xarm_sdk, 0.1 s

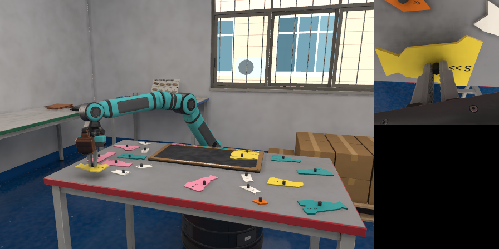R 893 -409 56, 16 6 -99, -34 94 0, 10. Base. Camera 1852 340 477, -93 -31 -21, -31 95 0
arm.set_servo_cartesian([893.1, -409.5, 56.4, 179.8, 9.8, -160.4])
arm.set_gripper_position(81)
base.move(0.0, 0.0, 0.0)

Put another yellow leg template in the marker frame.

arm.set_servo_cartesian([848.4, -333.8, 66.2, 179.9, 9.9, -160.4])
arm.set_gripper_position(4)
